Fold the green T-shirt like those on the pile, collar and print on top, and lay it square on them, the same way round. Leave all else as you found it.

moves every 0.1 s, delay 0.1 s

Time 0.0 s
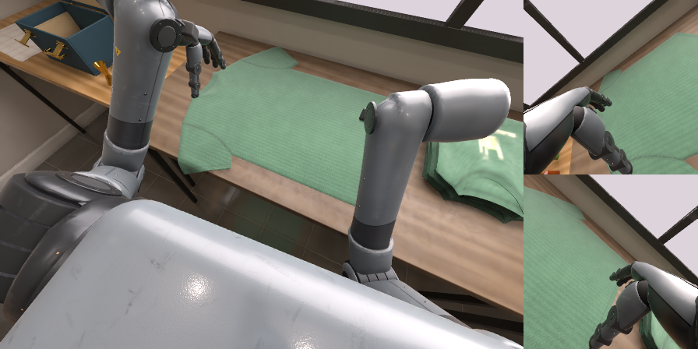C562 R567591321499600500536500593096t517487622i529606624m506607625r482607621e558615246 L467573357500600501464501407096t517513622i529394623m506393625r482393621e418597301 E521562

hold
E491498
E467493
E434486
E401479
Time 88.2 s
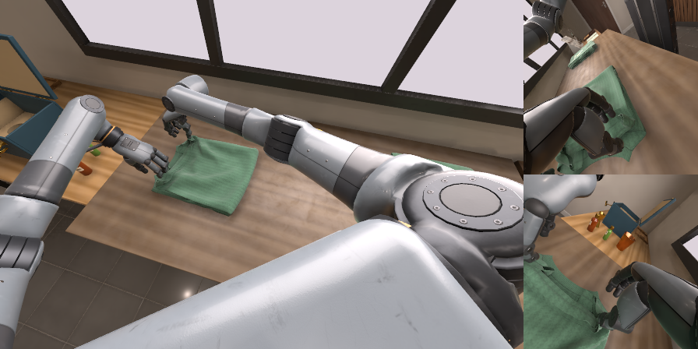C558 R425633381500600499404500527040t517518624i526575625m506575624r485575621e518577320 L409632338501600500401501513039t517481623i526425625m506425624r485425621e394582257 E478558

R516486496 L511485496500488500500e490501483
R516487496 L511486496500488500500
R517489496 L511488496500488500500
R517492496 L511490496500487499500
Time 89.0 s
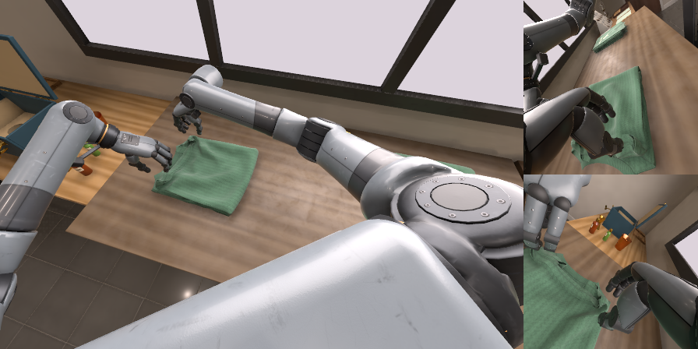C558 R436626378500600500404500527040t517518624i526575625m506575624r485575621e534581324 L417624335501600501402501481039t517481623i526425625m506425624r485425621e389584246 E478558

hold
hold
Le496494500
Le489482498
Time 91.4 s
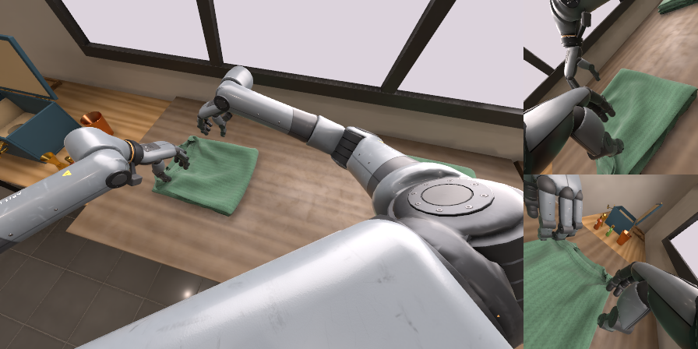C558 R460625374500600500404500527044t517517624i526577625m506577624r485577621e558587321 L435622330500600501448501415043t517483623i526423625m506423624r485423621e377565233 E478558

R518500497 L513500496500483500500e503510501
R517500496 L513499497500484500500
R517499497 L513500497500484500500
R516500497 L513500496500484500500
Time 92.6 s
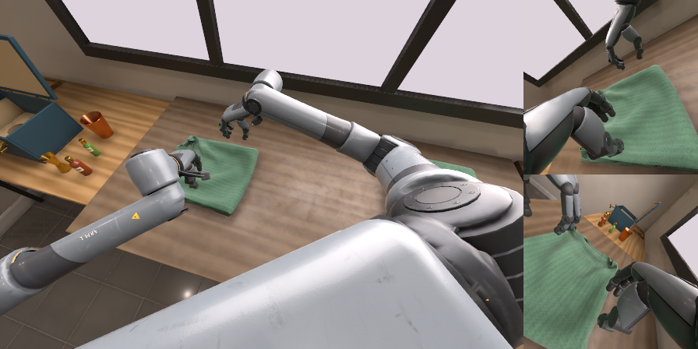C558 R479625370500600499404500527044t517517624i526577625m506577624r485577621e576588315 L451622325500600502519502402043t517483623i526423625m506423624r485423621e388585241 E478558

R511503496 L512502495499484501500
R511503496 L512503495500485501500
R510503496 L512503495500485500500e516512514
R510504496 L512504495500484500500e517511514
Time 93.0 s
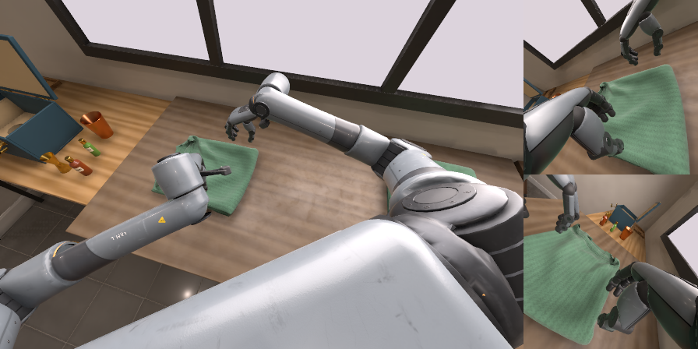C558 R484627368500600500404500527044t517517624i526577625m506577624r485577621e580588312 L456623322499600501541501409043t517483623i526423625m506423624r485423621e395592246 E478558

R509504496 L512504496500484500500
R508504496 L512505495500485501500
R508505496 L512505494500485501500
R507505496 L512505494500484500500
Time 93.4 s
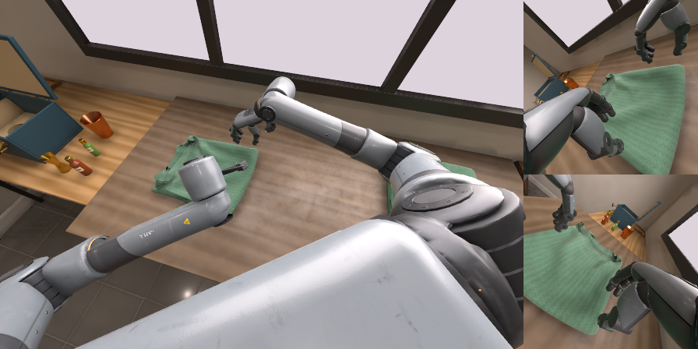C558 R487629367500600499404500527044t517517624i526577625m506577624r485577621e584588310 L461625320499600501562502421043t517483623i526423625m506423624r485423621e404597251 E478558

R506505496 L514505495499484499500e510492523
R506504496 L514506495499485500500e493458544
R505505497 L511506496500485501500e491443550
R504505497 L509506495500484500500e501449543
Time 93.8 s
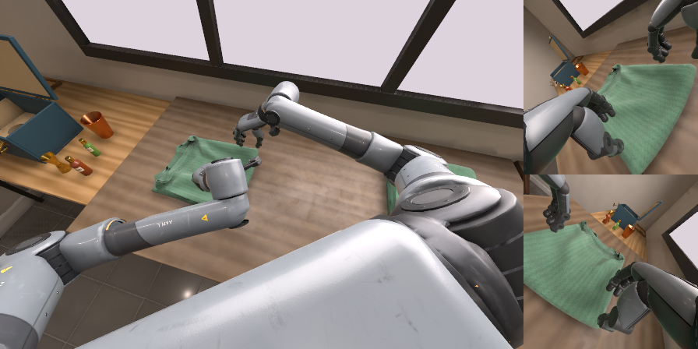C558 R490631365500600499404500527044t517517624i526577625m506577624r485577621e586588308 L467628318499600501578502438043t517483623i526423625m506423624r485423621e405585266 E478558

R504504497 L510506494499484500500e509461534
R504503496 L511506494499484500500e515471528
R503504496 L512506494499484499500e518478523
R502504497 L512506494499484500500e519483519
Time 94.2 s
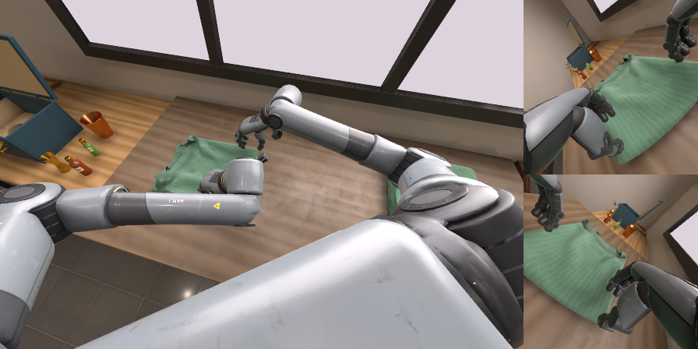C558 R491632364500600499404500527044t517517624i526577625m506577624r485577621e587588307 L471630315498600501590502456043t517483623i526423625m506423624r485423621e409574277 E478558

R502503498 L511506494500484500500e518488515
R501502499 L508504496500489500500e514493510
hold
hold
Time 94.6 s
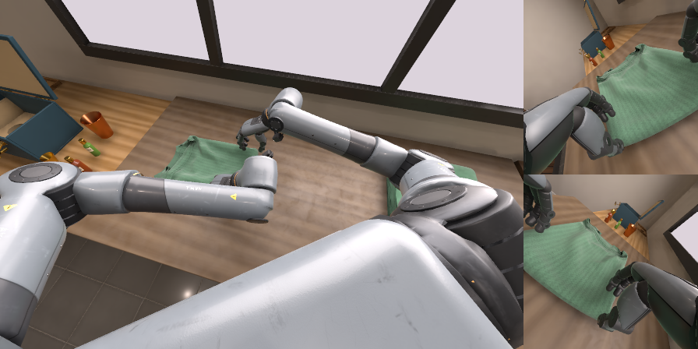C558 R492633363500600499404500527044t517517624i526577625m506577624r485577621e588589306 L476633313498600500596502474043t517483623i526423625m506423624r485423621e416568283 E478558

hold
R500503499 L500504500e500497501
R501507499 L501508500e502495503
R501511499 L501510500e503495503
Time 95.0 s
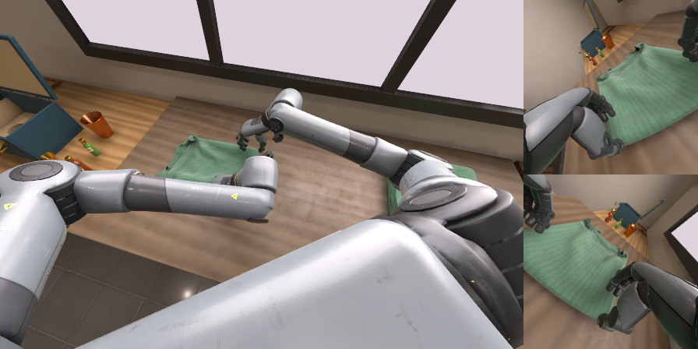C558 R492635363500600499404500527044t517517624i526577625m506577624r485577621e588589305 L476634313498600500596502473043t517483623i526423625m506423624r485423621e417567284 E478558

R500512500 L500511500e503496503
R499512499 L500512501e503499502
R499513499 L500513500
R500514500 L500513500
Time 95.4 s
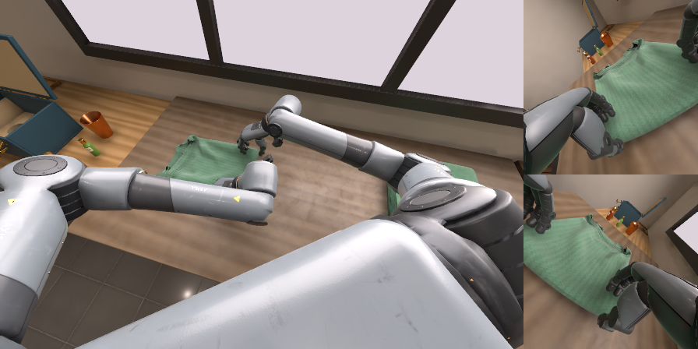C558 R492640363500600499404500527044t517517624i526577625m506577624r485577621e588591304 L476639313498600500596502473043t517483623i526423625m506423624r485423621e418567285 E478558

R500514499 L501513500
R500513499 L501513500
R500512500 L501512500
R500510500 L500511500
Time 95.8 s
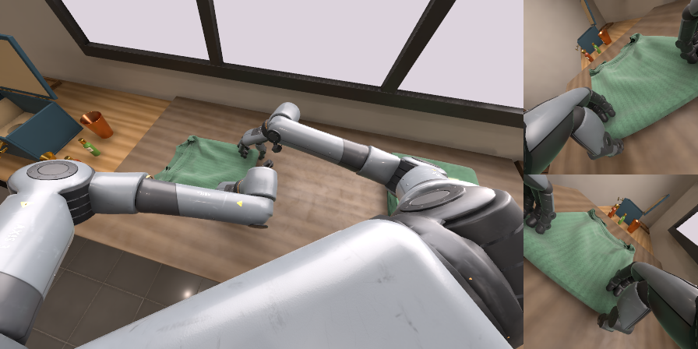C558 R492645363500600499404500527044t517517624i526577625m506577624r485577621e587592304 L476644314498600500596502473043t517483623i526423625m506423624r485423621e419569284 E478558

R500508499 L500508500
R500506499 L500505500
Rm500500501
hold
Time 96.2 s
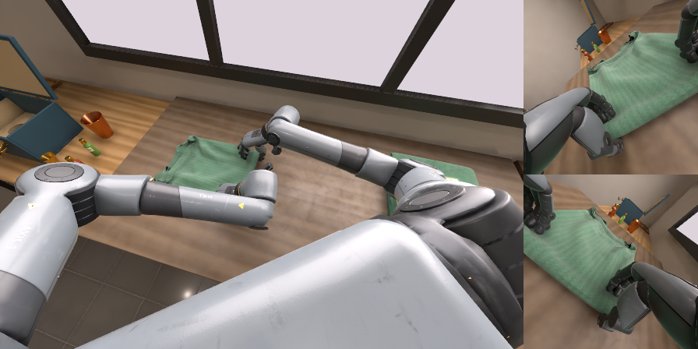C558 R492647363499600500404499527043t517517624i526576625m506577624r485577621e586593304 L476647314498600500596502473043t517483623i526424625m506423624r485423621e420570285 E478558

hold
Rt500505500i500496500m500496501r500495500 L499503501t500495500i500505500m500504501r500505500
R500505500
R499505500t500505500i500495500m500495500r500495500 L498503501t500495500m500504500
Rt500504500i500496500m500495500r500495500 Lt500496500i500505500m500505500r500505500
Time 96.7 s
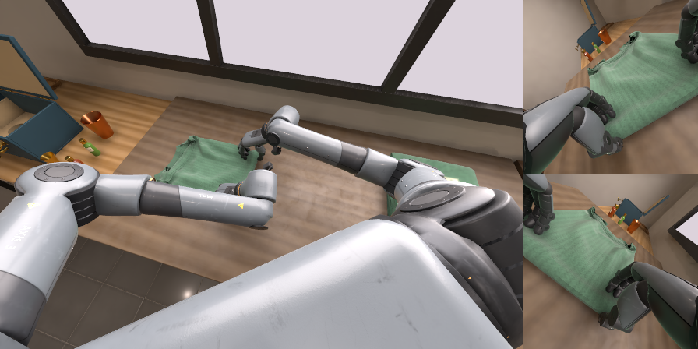C558 R491647363499600500404499527035t517521624i526572624m506573625r485572621e586594304 L476647314497600500596503473035t517479624i526427625m506427624r485427621e420570285 E478558

R500505500t500504500i500496500m500495500r500495500 L500503500t500496500i500505500m500505500r500505500
Rt500504500i500496500m500495500r500495500 L500503500t500496500r500505500
R501505500t500505500i500496500m500495500r500495500 L500504500t500496500i500505500m500504500r500505500
R500505500t500505500i500495500m500495500r500495500 L500504500t500496500i500505500m500504500r500505500
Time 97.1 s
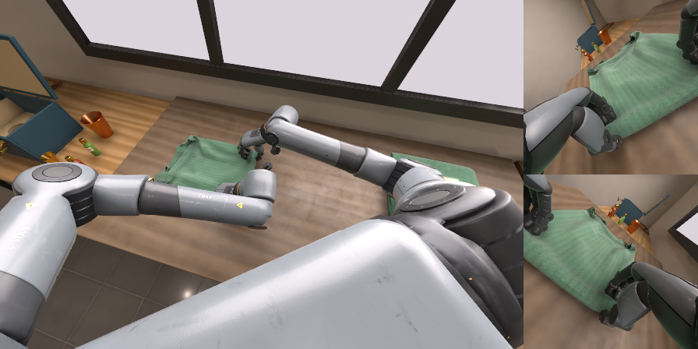C558 R491647364499600500404499527028t517524624i526569625m506569624r486566621e586594304 L475647314498600501596503473028t517475624i526430625m506431624r486433621e420570284 E478558

Rt500505500m500495500r500495500 Lt500495500i499505500m500504500r500505500
Rt500506500i500495500m500495500r500495500 Lt500495500i499506500m500504501r500505500
Rt500506500i499495500m500495500r500495500 Lt500495499i499507499m500504500r500505500
Rt500507500i499494500m500495500r500495500 L500504500t500494499i500502499m500505500r500505500
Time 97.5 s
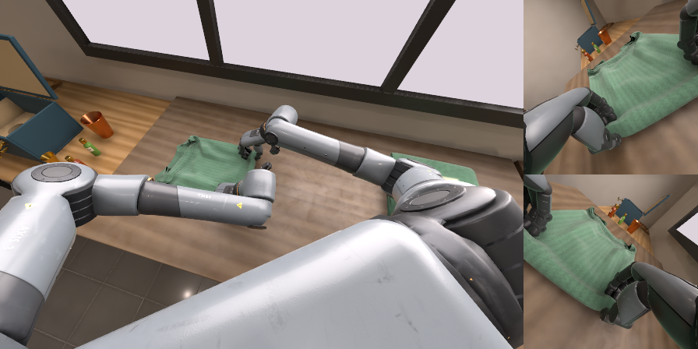C558 R490647364499600500404499527021t516528624i525566625m506565625r486560621e585594304 L475646315498600501596503473022t517473624i525434625m506434625r486439621e419570285 E478558

Rt501507500i499493500m500495500r500495500 Lt500494500m500506500r500505500
Rt501507499i499493499m500494499r500494500 Lr500505500
Rt500508499m500494500r501494500 Lt501496500m500501500r500505500
Rt500508499i500497499m500494500r501494500 Lt500494500i500499501r500505500
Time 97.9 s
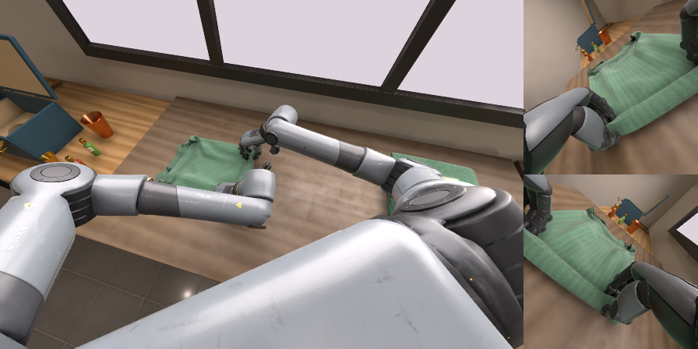C558 R490647364499600500404499527012t517533624i525562625m506560625r487554622e585594304 L475646315498600500596502473016t516468624i525435624m506437625r487444621e419570284 E478558

Rt500503499i500497499m500499500 Lt500494500r501506500
Rt501508498i499494499m500498499r500499499 Lt500494500i500499500r501506499
R503506500t501512496i499491498m500496498 Lt500493499r501506499
Rt501513496 Lt500492499
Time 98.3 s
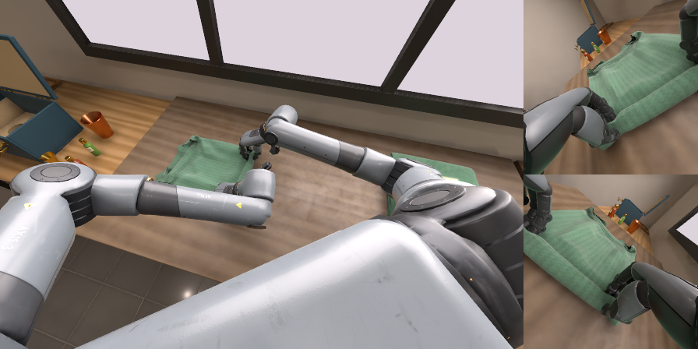C558 R490647364499600500404499526009t516534624i525560625m506560625r487553621e585594304 L475646315498600500596502473012t516464624i525434624m506437625r487449622e419570284 E478558

Ri499491497 Lt500494499
Lt501494498i500502500m500502500r499492499
Lt501490496i500505499m500503499
L500504500t501488496i500506499m500504499
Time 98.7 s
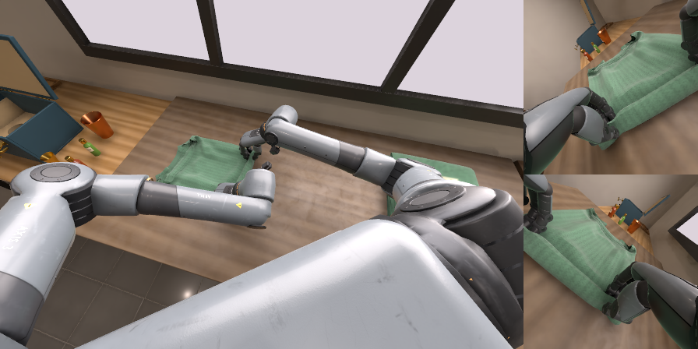C558 R490647363499600500404499527007t516535624i525558625m506559625r487553621e585594304 L475646314498600500596502473009t517461624i525434624m506436625r487444621e419570284 E478558

hold
hold
Lt501491497
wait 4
Rt502514496i499492498m500495499 Lt501488496i500506499m500504499
Rt503522491i499487495m500493497 Lt503480492i499511497m500507498
Rt504529487i499483493m500491496 Lt504473487i499515495m500509497
Rt504529487m500491496
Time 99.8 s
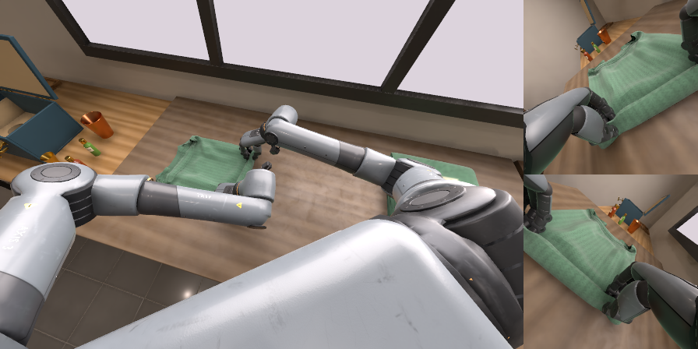C558 R490647363499600500404499527005t516536623i524558625m506559625r487553621e585594304 L475646314498600500596502473004t517458623i525436624m506438624r486442621e419570284 E478558

hold
hold
hold
R500500501 L498499500
R499494501 L497493500
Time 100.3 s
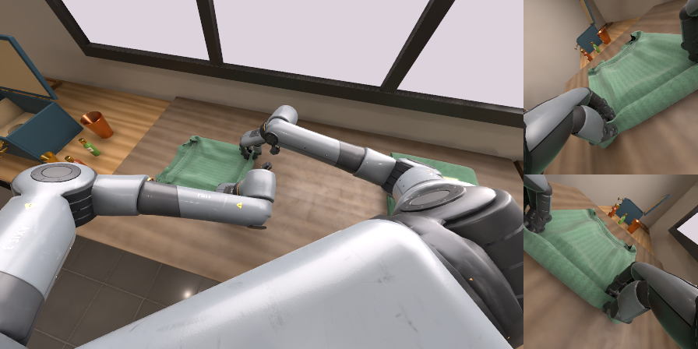C558 R490647363500600500404500527004t516537623i524557625m506558624r487554621e585594304 L475646314498600500596502473002t516457623i525437624m506438624r486441621e419570284 E478558

R498490502 L496489501e495491501
R498486501 L496486501
R497484501500501500500 L497485500
R497484501 L497484499500501500500
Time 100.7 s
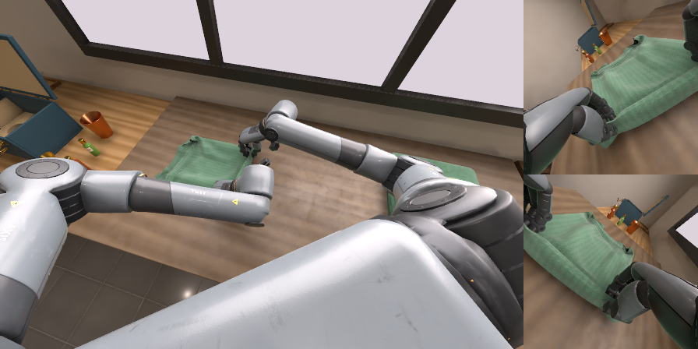C558 R490642363500600499404500527003t516538623i524557624m506558624r487554621e586592305 L474641314498600500596502473002t516456622i525437624m506438625r486441621e417567284 E478558

R497484502 L497483500
R497482502500501500500 L496482501
R496481502 L495481501500501500500e494481502
R496481501 L496480501e496471505
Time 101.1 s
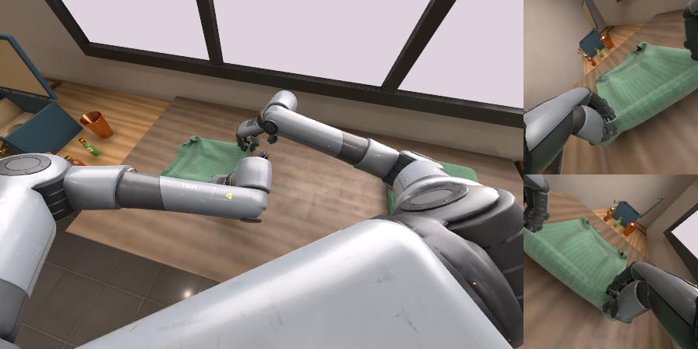C558 R488634364500600499404500528003t516538623i524557625m506558624r487554621e585590307 L472633314499600500596501472002t516456622i525437624m506438625r486441621e414561284 E478558

R496480501500501500500 L496480500e498470505
R495479502 L495480501499501500500e497470503
R494478502500501500500 L495479501e498470502
R494478502 L494478501e497468501
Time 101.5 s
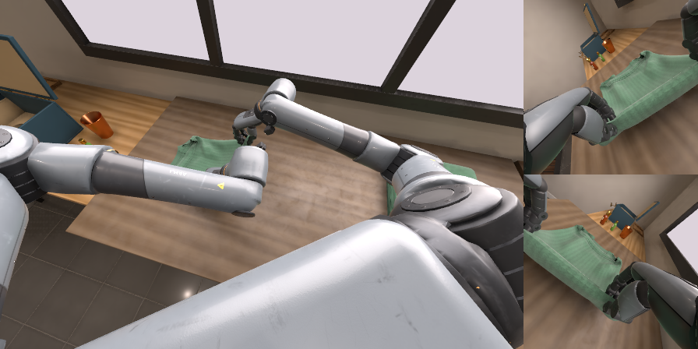C558 R486626365500600499404500529003t516538623i524557624m506558624r487554621e584589309 L470625315499600500596501471002t516456622i525437624m506438625r486441621e413552285 E478558

R493477502 L493477501e499466499
R493477502500501500500 L492477502500501500500e498467497
R492476502 L492476502e494475494
R491476502 L491476503e493483493
